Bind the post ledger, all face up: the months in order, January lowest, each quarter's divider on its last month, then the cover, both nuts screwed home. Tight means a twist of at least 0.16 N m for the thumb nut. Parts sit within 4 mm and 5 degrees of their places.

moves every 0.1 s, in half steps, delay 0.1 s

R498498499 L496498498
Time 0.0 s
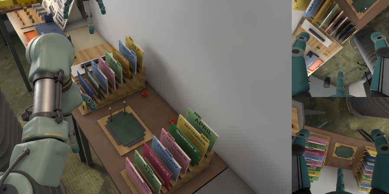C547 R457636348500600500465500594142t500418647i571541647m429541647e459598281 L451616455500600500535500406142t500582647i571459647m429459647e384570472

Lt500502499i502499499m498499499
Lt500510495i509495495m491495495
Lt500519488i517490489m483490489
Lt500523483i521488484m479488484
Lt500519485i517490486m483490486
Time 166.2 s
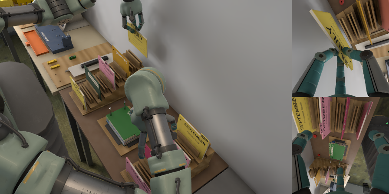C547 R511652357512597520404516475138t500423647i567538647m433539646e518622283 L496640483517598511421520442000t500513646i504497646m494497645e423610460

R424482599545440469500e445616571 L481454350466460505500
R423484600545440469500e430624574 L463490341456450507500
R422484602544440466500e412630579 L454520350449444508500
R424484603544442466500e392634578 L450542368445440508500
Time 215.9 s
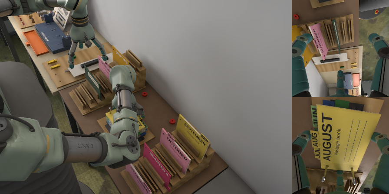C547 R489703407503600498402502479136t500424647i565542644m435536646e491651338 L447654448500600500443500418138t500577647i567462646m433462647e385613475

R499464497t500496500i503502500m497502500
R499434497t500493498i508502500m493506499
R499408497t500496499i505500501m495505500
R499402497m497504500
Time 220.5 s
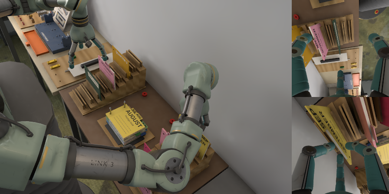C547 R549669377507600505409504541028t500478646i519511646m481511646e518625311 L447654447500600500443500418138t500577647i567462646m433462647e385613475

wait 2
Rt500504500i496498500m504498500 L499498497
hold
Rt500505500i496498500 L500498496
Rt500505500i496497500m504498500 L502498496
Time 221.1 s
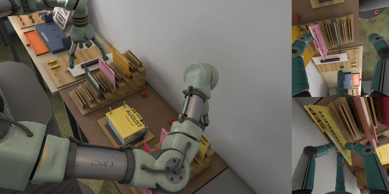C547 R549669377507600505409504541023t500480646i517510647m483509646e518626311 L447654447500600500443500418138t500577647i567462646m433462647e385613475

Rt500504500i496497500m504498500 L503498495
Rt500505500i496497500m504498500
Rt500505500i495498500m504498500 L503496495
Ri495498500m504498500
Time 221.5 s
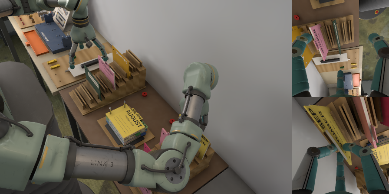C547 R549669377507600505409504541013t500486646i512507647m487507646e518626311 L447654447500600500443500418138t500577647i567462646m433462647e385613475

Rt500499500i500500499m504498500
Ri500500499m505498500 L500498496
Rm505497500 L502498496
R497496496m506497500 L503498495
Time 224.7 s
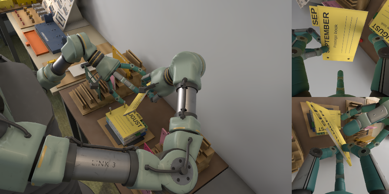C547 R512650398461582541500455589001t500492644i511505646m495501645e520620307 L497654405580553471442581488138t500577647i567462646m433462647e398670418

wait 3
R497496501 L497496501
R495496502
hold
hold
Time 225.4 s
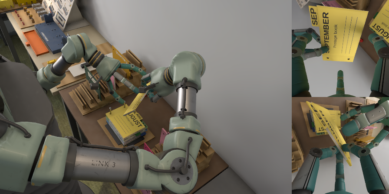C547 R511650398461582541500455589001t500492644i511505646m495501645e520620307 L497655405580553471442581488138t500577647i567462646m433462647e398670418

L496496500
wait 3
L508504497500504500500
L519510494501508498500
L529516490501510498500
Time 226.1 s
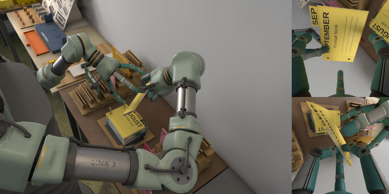C547 R511650398461582541500455589001t500492644i511505646m495501645e520620307 L497654405580553471442581488138t500577647i567462646m433462647e398670418

L534520486503510499500
L531518486
L524516487
L515508492
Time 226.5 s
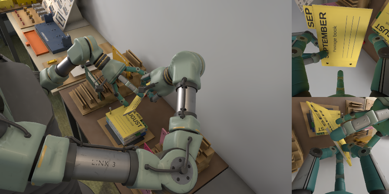C547 R511650398461582541500455589001t500492644i511505646m495501645e520620307 L502658403578553468442581492138t500577647i567462646m433462647e401670417

hold
hold
hold
hold
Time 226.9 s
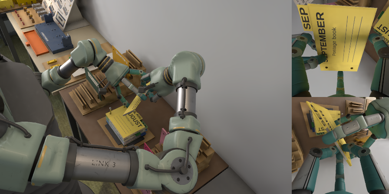C547 R511650398461582541500455589001t500492644i511505646m495501645e520620307 L505659402578553467442581492138t500577647i567462646m433462647e402670416

Lt500496500i492505502m504502500
hold
Lt500496500i492504501m504502500
Lt500496500i494503500m504502500
Lt500495500i495503500m504502500
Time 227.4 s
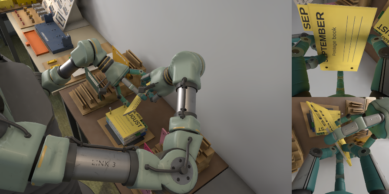C547 R511650398461582541500455589001t500492644i511505646m495501645e520620307 L505659402578553467442581492125t500572647i559466648m438464647e402670416

Lt500495500i495503500
Lt500494500i493504500m502501500
Lt500492501
Lt500490501i493505501
Lt500488501i494505501
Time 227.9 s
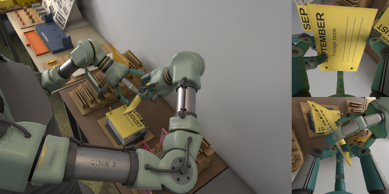C547 R511650398461582541500455589001t500492644i510505646m495501645e520620307 L505659402578553467442581492119t500569647i556466647m441466647e402670416

Lt500486502m501501500
Lt500485502
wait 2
Le497494514
Le489484548
Le484472581
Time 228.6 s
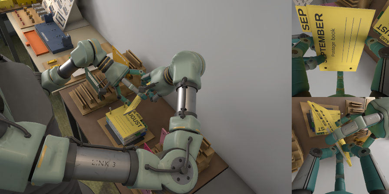C547 R511649398461582541500455589001t500492644i510506646m495501645e520620307 L504659402578553467442581492118t500566648i557464647m441465647e402670416

Le481460605
Le482452612
Le486442609
Le490436605
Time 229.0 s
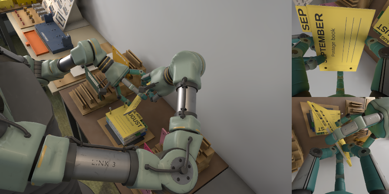C547 R512649398461582541500455589001t500492644i510506646m495501645e520620307 L505659402578553468442581492118t500566648i557464647m441466647e399665429

L496494498e493430599
Le498426593
Le504422587
Rt500510494i484490489m516492489 L497496501e506432570
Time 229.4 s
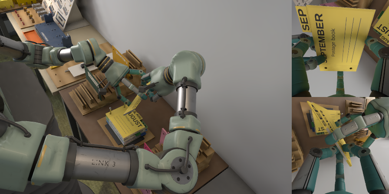C547 R511649398461582541500455589001t500492644i510506646m495501645e520620307 L504659402578553468442581492118t500566648i556464647m441466647e398655444

R496502500t500501500i499500500m501500500 L497498501e504454547
R495504502t500499500i501501500m499501500
Rt500497500i502501500m498501500 L495498502
R495504502t500496499i502501499m497501499 L496498500
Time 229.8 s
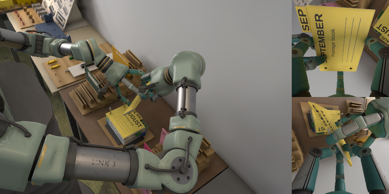C547 R511650398461582541500455589005t500490645i512508647m493502646e520620307 L504659402578553468442581492118t500565648i556464647m441465646e398647452

Rt500491500i506503499m489506500 L495502502
R499494497t500492502i508504500m488508501 L494506504
R504484493t500493502m491507501 L490512506499498502500
R510472480501496498500t500496502i502501501m496504501 L486518506497492505500
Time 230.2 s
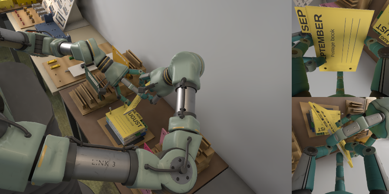C547 R511650399461582541500455589023t500482645i519511646m484508646e520621308 L504660403578553468442581492118t500564648i556463647m441465646e398647453

R516464463500490496500t500497501 L482524505495482515500
R520466441499478488500m499501501 L481526497493470528500
R520476419498462481500 L483528489491456540500
R519492398496446476500 L486526484489446548500
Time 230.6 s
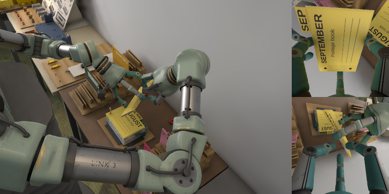C547 R514646393461584539493455589028t500478647i519511647m481510647e521617305 L502664404576559473436575484118t500564648i556463647m441465646e397649452

R517506385496436471500e503486448 L487528482488440552500
R516512383497430470500 L487526482487438554500
R513516384498428468500 L487528482486438555500
R510516391496428467500 L487528482488438556500e593466466
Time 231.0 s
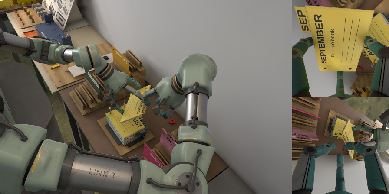C547 R517647376464590526459460582028t500478647i519511647m481511647e522614296 L500669401563577490427555459118t500564648i557463647m441465646e407650445

R507516401497428465500 L487528485488438556500e593456470
R505514413496426467500 L487528487488438556500e589448473
R503514426496426467500 L487528487488438556500
R502512434495426466500 L487532487487438554500
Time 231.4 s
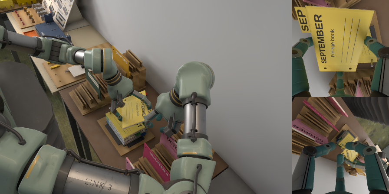C547 R519650360473595512425471560028t500478647i519511647m481511647e522613287 L497675399539592501432530433118t500564648i557463647m441465646e420645440

R500512437495428464500 L487538489488442552500
R499512439497430465500 L487546494488446547500
R499512439498432468500e486518464 L489556499490454542500
R500510446496440471500e486520464 L490558502493464532500
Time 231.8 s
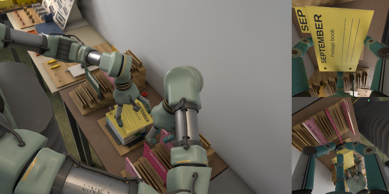C547 R520652352486599504406485531028t500478647i519511647m481511647e521613282 L496680398516599503448511416118t500564648i557463647m441465646e430638436

R499506457497452479500e487520476 L494550504496474522500
R498504472496466485500e493512483 L494536504496484513500
Re496508494
R496498494
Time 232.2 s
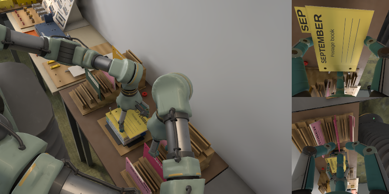C547 R520654344498600500400498504028t500478647i519511647m481511647e519615277 L494689398500600501462501408118t500564648i557463647m441465646e433638432

hold
R496496498501500498500
hold
hold
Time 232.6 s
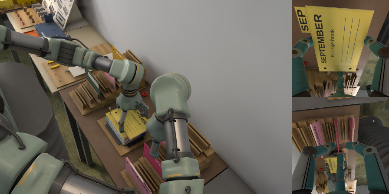C547 R520654343500600500400500500028t500478647i519511647m481511647e519615276 L494690398499600500463499407118t500564648i557463647m441465646e433639432

R497498501500500500500
Rt500492500i507504500m493505500 L493498505
Rt500483500i514508500m486509500 L486498515
Rt500476500i521512500m480512500 L475498528499500502500
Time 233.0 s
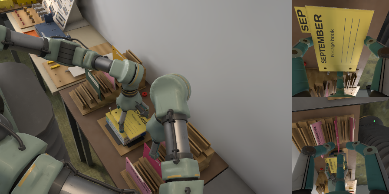C547 R521654343500600500400500500035t500474647i522513647m478513647e519616276 L494690398499600500463500407118t500564648i557463647m441465646e433639432

Rt500474500i524514500m477513500 L465498539
Rt500474500i524514500m476514500 L463496542
Rt500473500i524514500m475514500 L467496539497498501500
R496496500t500480500i521512499m478512499 L474498530
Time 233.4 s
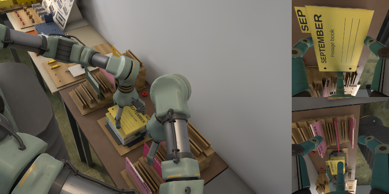C547 R521654343500600500400500500099t500442647i549528647m451528648e519616276 L490690404498600500463499407118t500564648i557463647m441465646e430639436

Rt500486500m486508499 L482500518
Rt500492499 L488500510
L494502504
Rt500499500 L496502503
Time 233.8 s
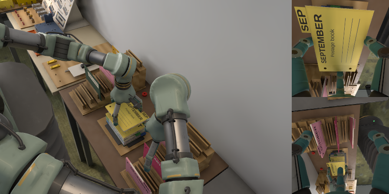C547 R520654343500600500400500500136t500424647i566538646m434538647e519616276 L487690406498600498463498407118t500564648i557463647m441465646e426639440

L497504501e500510491
Rt500501500 L497504501e500510491
L496504500e500510491
hold
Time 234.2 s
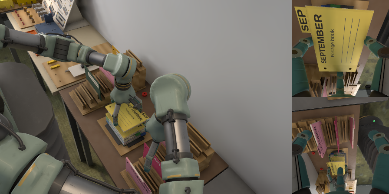C547 R520654343500600500400500500138t500423647i566538646m433538647e519616276 L487692407498600498464498407118t500564648i557463647m440465646e426640439

hold
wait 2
L497510501
L497522501
L497534501
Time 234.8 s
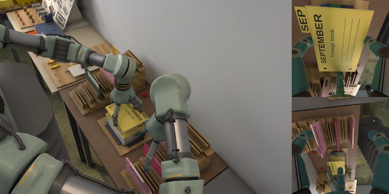C547 R520654343500600500400500500138t500423647i566538646m433538647e519616276 L487692407498600498464498407118t500564648i557463647m441465646e426641439

L498536499
L497530501
L496520498
L496510500
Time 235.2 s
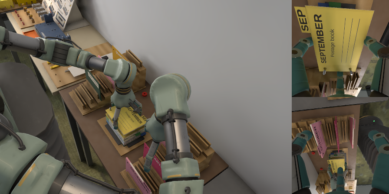C547 R520654343500600500400500500138t500423647i566538646m433538647e519616276 L487698407497600498464498407118t500564648i557463647m441465646e424644437

hold
L497500501
Lt500491500m503504500
Lt500492500m504506501
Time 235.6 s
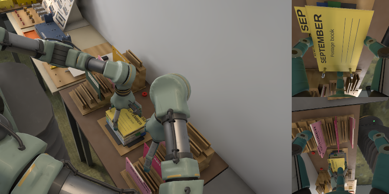C547 R520654343500600500400500500138t500423647i566538646m433538647e519616276 L487699407498600499463498407118t500564648i557463647m441465646e424645436

Lm505507501
Lt500494500i495506501m504505501
Lt500498500i498502500m501501500
L496496500t500500501i501499500m499498500
Lt500501501i502499500m498498500
L497492501t500502500i503498500m497498500
L497486501t500504500i504498500m496498500
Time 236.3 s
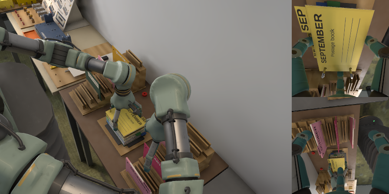C547 R520654343500600500400500500138t500423647i566538646m433538647e519616276 L487699407498600498464498407121t500566648i558462646m440465646e424645436

L498476499t500508499i506499500m495497500
L498450499i505501500m497498500
L497428501t500505499
L497420501e522454524
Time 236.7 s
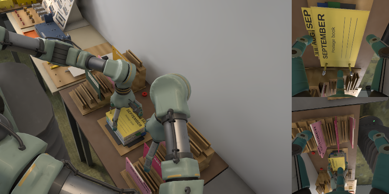C547 R520654343500600500400500500138t500423647i566538646m433538647e519616276 L487697407498600498464498407134t500573647i564460646m434462646e425644437

L497428501i500501500e520458519
L496450500m500501501
hold
hold
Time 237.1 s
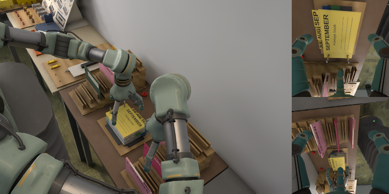C547 R520654343500600500400500500138t500423647i566538646m433538647e519616276 L487686407498600499464498407135t500575647i565462646m434462646e427637441

L497494501
hold
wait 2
L496486509500504500500t500496500i496503500m503501500
L493472523501506498500t500488500i489507500m510505500
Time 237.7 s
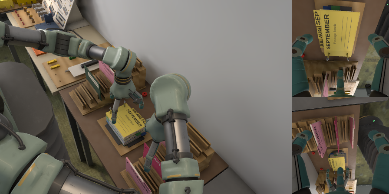C547 R520654343500600500400500500138t500423647i566538646m433538647e519616276 L487685407498600499464498407135t500576647i565462646m434462647e427636442

L490446547503512499500
L488422565504518497500t500491500i490506500m509505500
L486404582504522497500t500495500i489506500m509505500e484436559
L483394592502526496500t500496500i489506500m509506500e480430562
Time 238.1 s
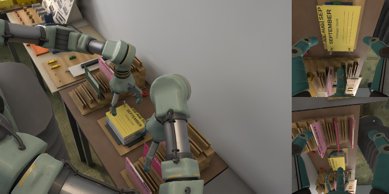C547 R520654343500600500400500500138t500423647i566538646m433538647e519616276 L486679412498600500459499409111t500564647i554469646m444467647e427631446

L483396601502526496500t500495500i489506500m509506500e472434560
L482404609504528497500t500493500i489506500m509506500e467438557
L479418619504530496500t500492500i490506500m510505500e461452552
L477432627504530496500t500491500i490506500m510505500e457466546
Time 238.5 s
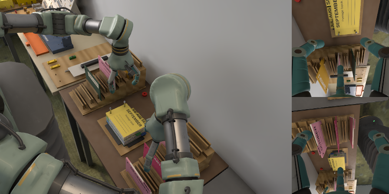C547 R520654343500600500400500500138t500423647i566538646m433538647e519616276 L485664427500600501447501415089t500557647i541476646m455474647e423621456

L476442633504532496500t500491500i490506500m510506500
L476448638504532496500t500491500i490506500m511506500e454470539
L477454640506532496500t500488500i490506500m511507500
L477462640506532496500t500488500i490506500m511507500
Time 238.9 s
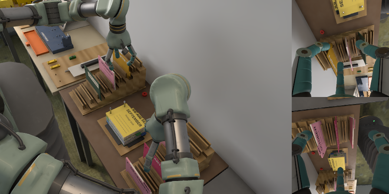C547 R520654343500600500400500500138t500423647i566538646m433538647e519616276 L482654446503600503434504425063t500546647i529483647m466481647e415616463

L476482638506530496500t500488500i496503500m511506500
L477502632504526496500t500487500i496503500m506503500
L480528613504522497500t500487500i497501500m505503499e484544492
L482544589504516497500t500494498i490505497m509506496
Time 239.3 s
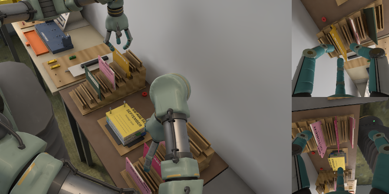C547 R520654343500600500400500500138t500423647i566538646m433538647e518616276 L479650467506600504423507437038t500531647i522488647m478488647e409614467

L488550556t500497500i499501500m502501500
L492542530503506499500t500494498i493504497m507504497
L495526511t500486495i487508493m514507493
Lt500499500i500499500m500499500
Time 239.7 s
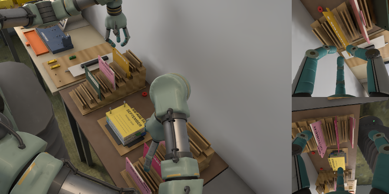C547 R520654344500600500400500500138t500423647i566538646m433538647e519616276 L477657479507600505419508442024t500523646i516491645m484491646e407621466

Lt500504502i507496503m493496503
hold
hold
hold
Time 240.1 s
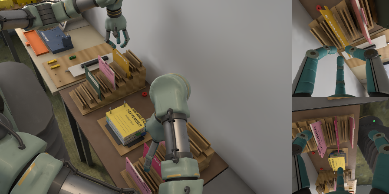C547 R520654343500600500400500500138t500423647i566538646m433538647e519616276 L477659479507600505418509443024t500521646i517490646m483490646e407622465

L496512496
L493524492
L494540490
L495546493
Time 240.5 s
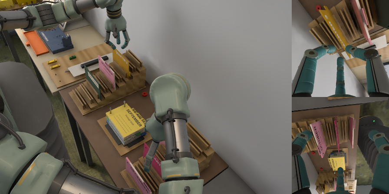C547 R520654343500600500400500500138t500423647i566538646m433538647e518616276 L477661479507600505418509443028t500522647i519489646m481489646e406624465

L496544496
L496536498
L496522498
hold
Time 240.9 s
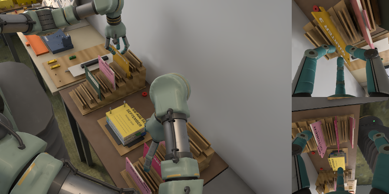C547 R520654343500600500400500500138t500423647i566538646m433538647e518616276 L477668478507600505418509443028t500522647i519489646m481489646e405628463

hold
hold
hold
L500498500
L501498503e513504491
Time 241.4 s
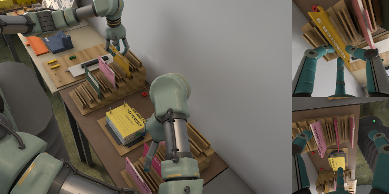C547 R520654343500600500400500500138t500423647i566538646m433538647e519616276 L477669478507600505418509443028t500522647i519489646m481489646e405629463

L503498504
L501498503
hold
hold
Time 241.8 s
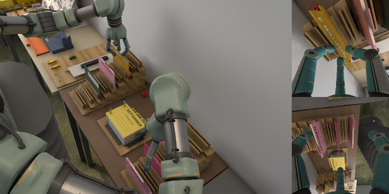C547 R520654343500600500400500500138t500423647i566538646m433538647e518616276 L477669479507600505418509443028t500522647i519489646m481489646e406629462

hold
Lt500495500i496502500m504502500
R496496503
Lt500495500i496502500m504502500
R496498504 Lt500495500i496502500m504503500
Lt500495500i496502500m504503500
